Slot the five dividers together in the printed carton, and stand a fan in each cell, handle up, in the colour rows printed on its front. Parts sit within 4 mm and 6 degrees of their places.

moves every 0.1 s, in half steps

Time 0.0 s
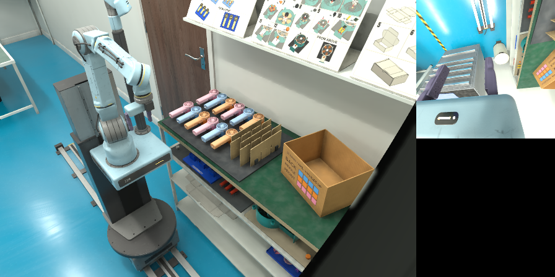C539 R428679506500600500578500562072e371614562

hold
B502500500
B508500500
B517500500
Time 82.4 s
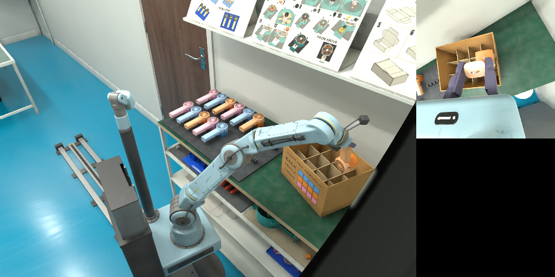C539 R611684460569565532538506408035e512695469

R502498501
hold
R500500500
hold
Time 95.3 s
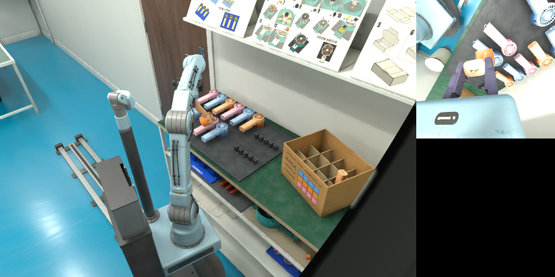C539 R468707581486599505504495600035e458680504

R554462430497560527500
R557462436499560526500
R563464443503560523500
R570466448504562520500
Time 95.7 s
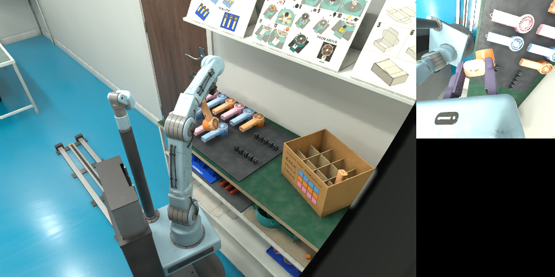C539 R482699567471594517549500587035e460678492

R579468452508562517500
R583472456509562515500
R592472456511562514500
R599472455513562510500
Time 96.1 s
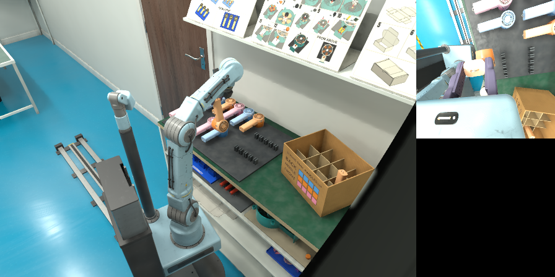C539 R501692557473589537583502555035e461677485

R606474449514562508500
R612480445515562507500
R614484442514560504500
R613486439513560501500
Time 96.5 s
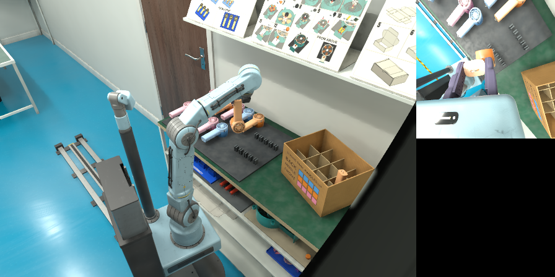C539 R526688545491583555599503511035e463676482

R616490434513558499500
R614492428513554499500
R612492421512552499500
R609492415511550496500
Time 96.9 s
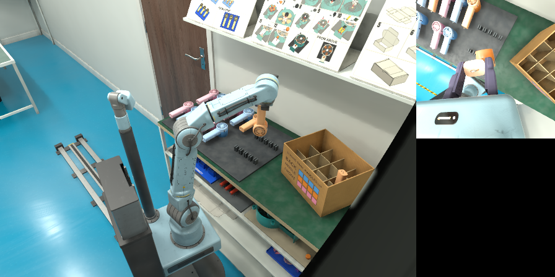C539 R551685528516577561595504470035e468677481

R608492413509550495500
R602490415509548495500
R601496412510548493500
R596502409508546493500
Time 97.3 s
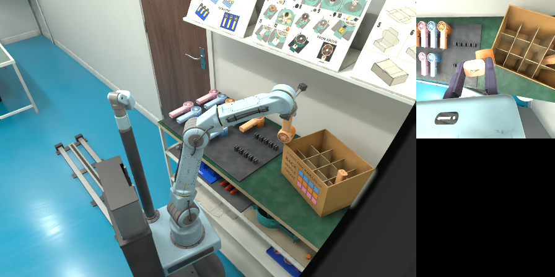C539 R571684511538573557581504441035e476679482

R595500407507544494500
R597498401507546494500e562520508
R594498404506544492500
R588498412506540492500
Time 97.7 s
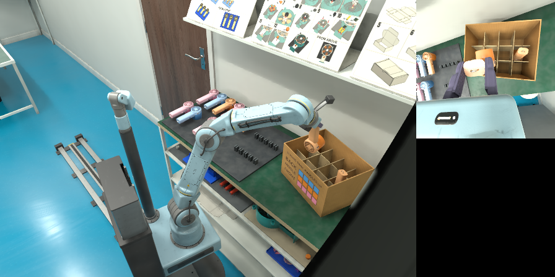C539 R594683487561567543553505416035e489683483

R574500424505534494500
R556502440504526495500
R531500466502516496500
hold
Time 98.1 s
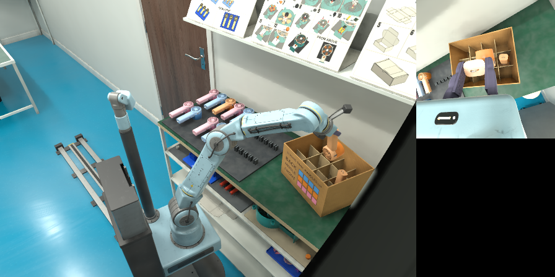C539 R604684476569564533539506408035e499687481

R502500501
hold
hold
R502526505499500502500
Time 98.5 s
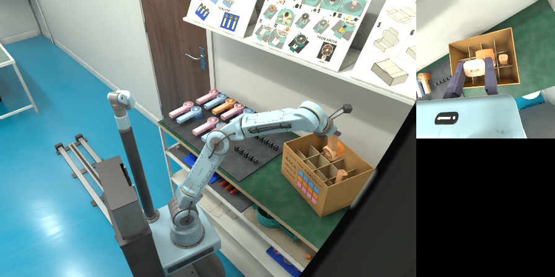C539 R604684476569564533539506408035e499687481

R506560507498500505500
R509580509495500506500
R508586506495500506500
R512574512492500512500
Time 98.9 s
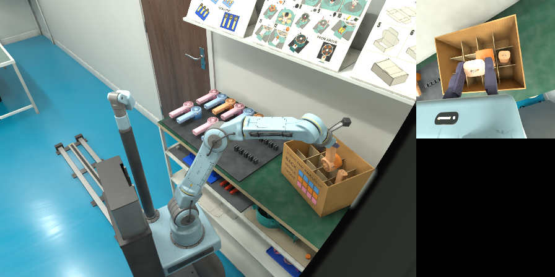C539 R606702478566569531538505408035e496686485

R519556517487500518500
R521548521485500519500
R520550518487498518500
R515554511492498514500
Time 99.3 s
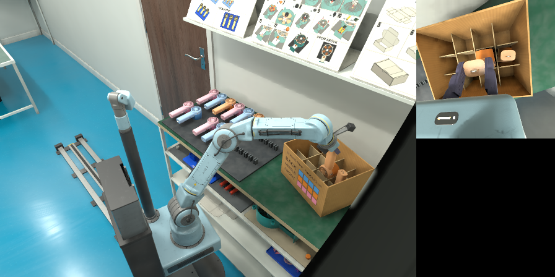C539 R610713482555580524539501408035e505692489

R512562503496498509500
R506562501499496506500
R504560500500496504500
R500550500502494501500
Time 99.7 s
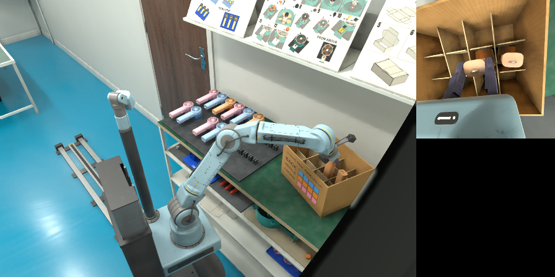C539 R612727482551582525541502409035e507694490

R500544500502494501500
R501528498502496501500
hold
hold
R500500500
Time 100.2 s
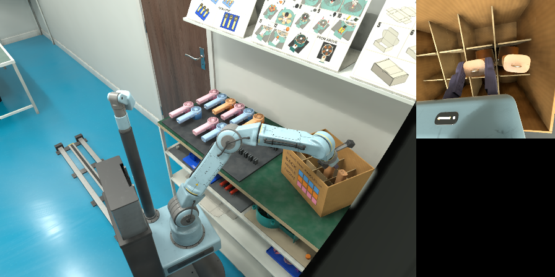C539 R612732482550582527544503410035e508694490

hold
hold
hold
R499500502
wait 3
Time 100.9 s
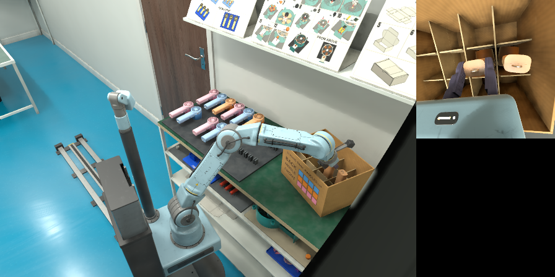C539 R612732482550582527544503410035e508694490

R498502499498500499500
R496504498496500498500
hold
R499502497500498500500
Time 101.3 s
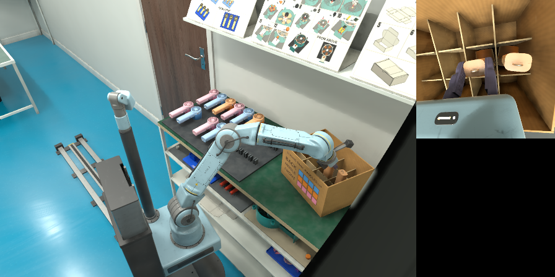C539 R611732482551582526544501410035e507693491

R503502499502492501500
R503502499502486501500
R503502499
R503502499500496500500
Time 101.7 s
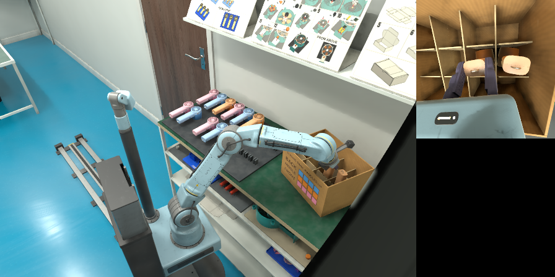C539 R612732481549582531550503413035e508694488

R502502501
hold
R500502500500500500515
R500502500500500500506
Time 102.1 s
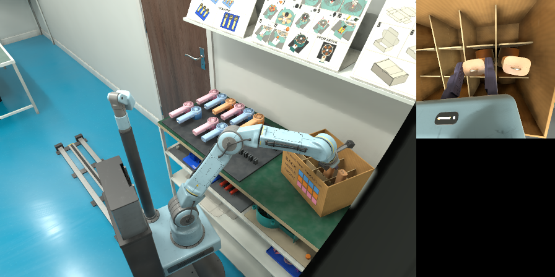C539 R612733482548582531550503414043e509694488

hold
hold
hold
R503500499
R503500497
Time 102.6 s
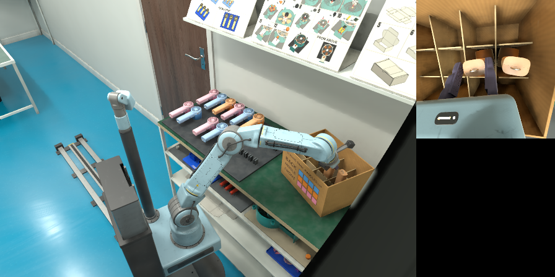C539 R612732481548582531550503414041e509694488

hold
R501500498
hold
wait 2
R494484493
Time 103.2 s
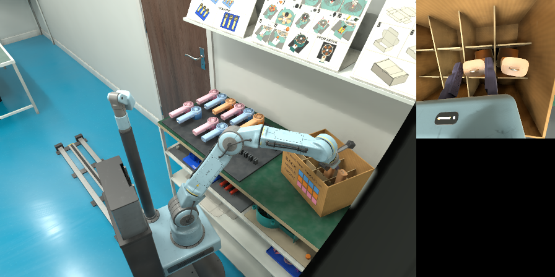C539 R612732481548582531550503414041e509694488

R490464489
R477442496498494499500
R464436517497486501500
R436458545497470503500
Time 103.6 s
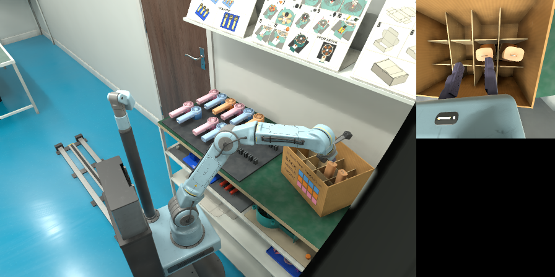C539 R606720482546583533557502418041e506692486

R411488570496454505500
R395500582494446504500
R388504583491444505500
R385506580491444505500
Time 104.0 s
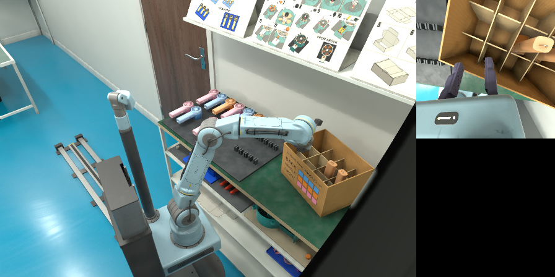C539 R582720500528586544585500447041e489683486

R384508573491442505500
R381512569491440505500
R380514566489440504500
R379516559486438502500
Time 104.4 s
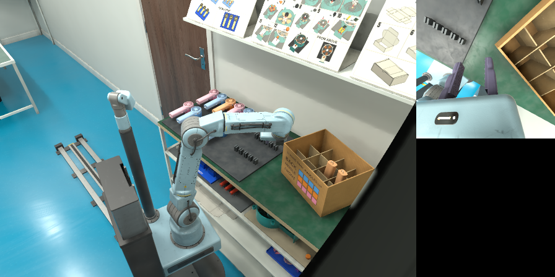C539 R556723515506589544599499489041e474678483

R382518552484438502500
R384520544483438499500
R387522537483438499500
R395524529482438496500
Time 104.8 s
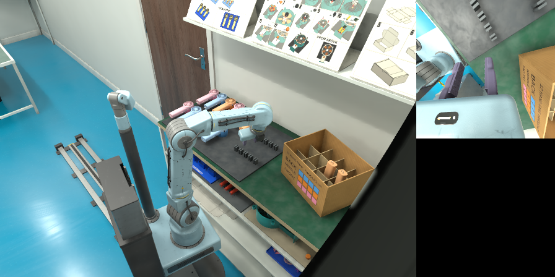C539 R532727524490594531594499535041e462676478

R404526529482438492500
R410526529483438488500
R414528529482438485500
R423526529483440484500
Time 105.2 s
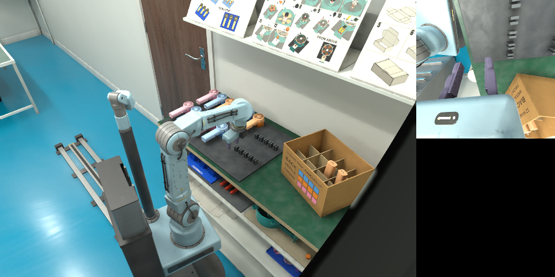C539 R514732529488598515571498570041e454676473

R429526531486440483500
R435526537489442480500
R440524541491442476500
R442524551494442473500
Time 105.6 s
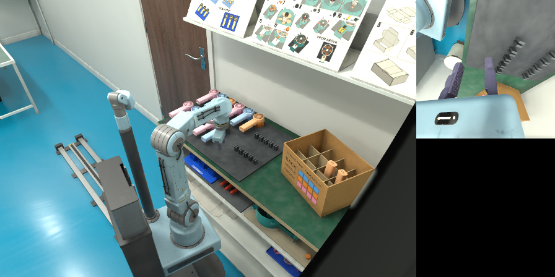C539 R498739538503600503527497596041e451676471

R442522560499442473500
R444520567502444472500
R441522572502444472500
R441520577503444473500
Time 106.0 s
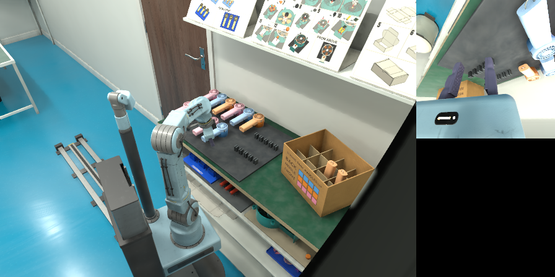C539 R485744554522597509482495598041e450675473

R440520580506444472500
R442520579506446472500
R447518575507450475500
R457512562507460479500
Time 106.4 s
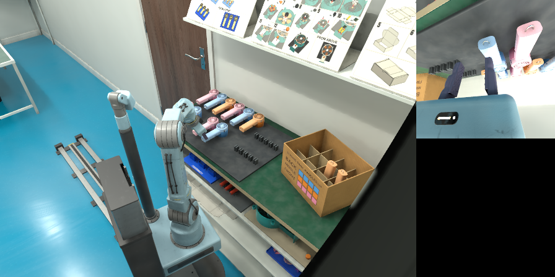C539 R473748570535591524445499584041e451676480

R469508543507472485500
R483504523503486493500
R495502506501496498500
hold
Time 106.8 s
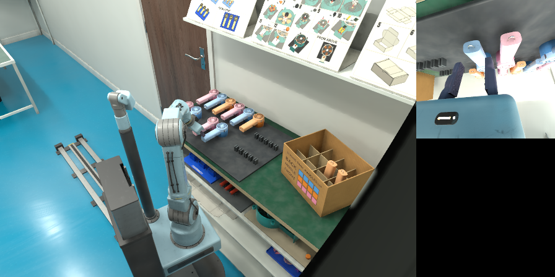C539 R470748575537588530437500578041e452676483

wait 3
R503500499
hold
R501500498
hold
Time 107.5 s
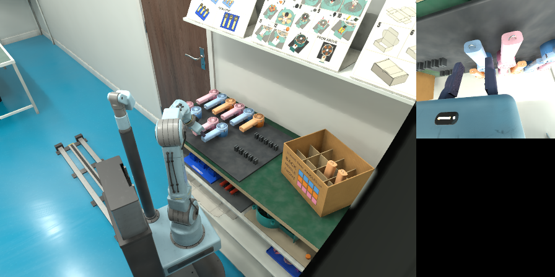C539 R470748574536588530437500578041e452676482

hold
R504512502508500488511
R508526501517500477500
R507532503523500473500
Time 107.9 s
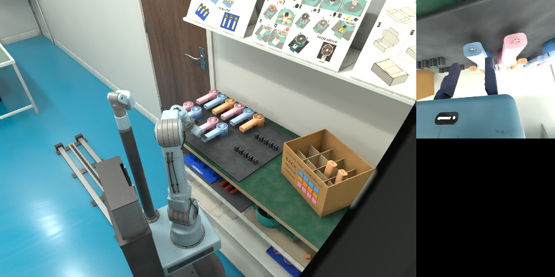C539 R471752575546581537437501578052e451676482

R507532503524500471500
R506528505520500476500
R509526504515500481500
R514522504509500489500
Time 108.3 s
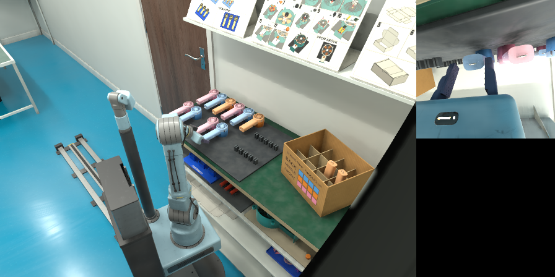C539 R473758575558567547437501578052e452676486

R515516505
R510510502
hold
R500500500
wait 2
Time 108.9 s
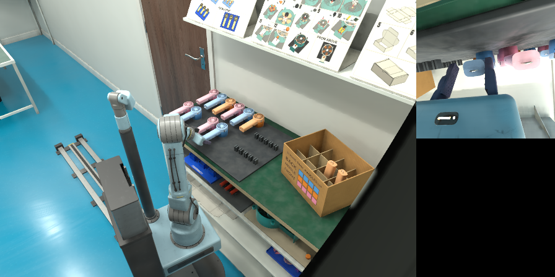C539 R475760576559566547437500578052e452676488

hold
R500500500500500500460
R500500500500500500460
R500500500500500500460
R500500500500500500460
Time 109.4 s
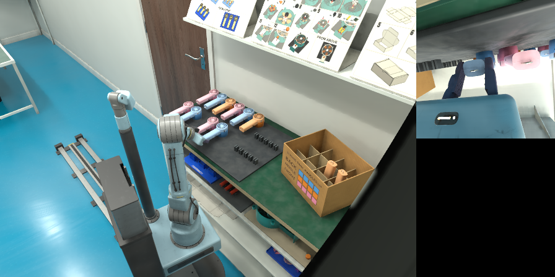C539 R475760576559566547437500578036e452676488

hold
hold
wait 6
R499496502
R499488502e497488501
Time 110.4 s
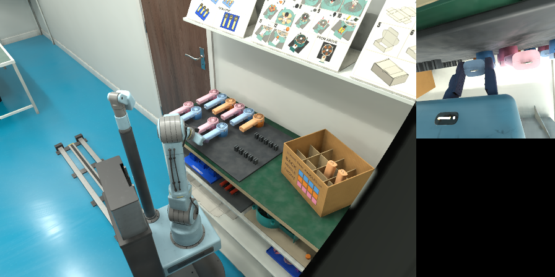C539 R475760576559566547437500578035e452676488

R500476500e497476501
R500466500e500464500
R501456498e499460497
R500446500e497456492
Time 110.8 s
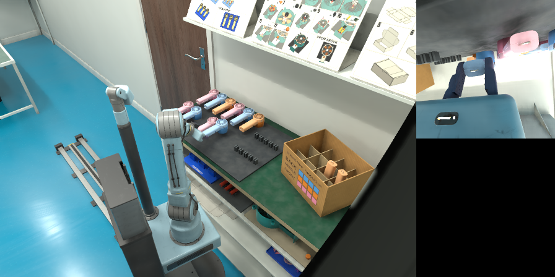C539 R475752576559566547437500578035e452669487

R498448499e499458493
R500458500e501460498
R502464501e501460503
R500462500e499460502
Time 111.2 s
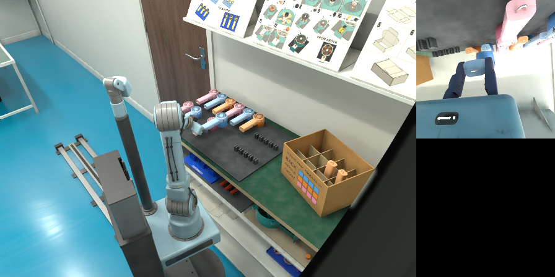C539 R475742576559566547437500578035e452660487

R500458500501500498500e500460500
R500458500e500460500
R500460500e500460500
R498460499e500460500
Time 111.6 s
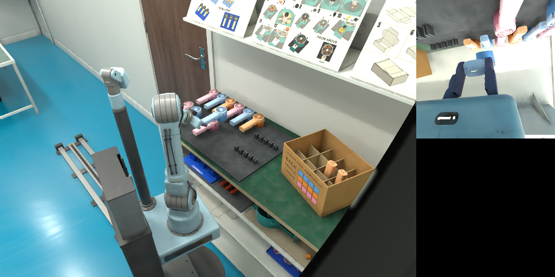C539 R475733576559566547437500578035e452651487

R500462500e500460500
R500462500e500460500
R500460500e500460500
R502460501e500460500
